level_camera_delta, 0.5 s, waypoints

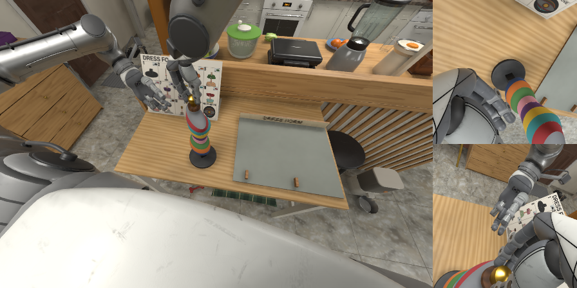R -69 280 322, 14 98 -11, -76 18 63, 21, tips 15 30 136, 25 66 136, 7 68 137, -11 44 71. L -179 356 386, 78 10 -62, 5 -99 -9, 27, tips 14 -24 135, 25 -68 137, 7 -66 137, -11 -43 72. Base. Camera 656, 0 86 52, 100 0 0

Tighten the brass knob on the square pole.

R502500502500502500485t502514497i499495499m500493497r500500500 L502500502500500500501t500500500i500500500m500500500r500500500 B500500499
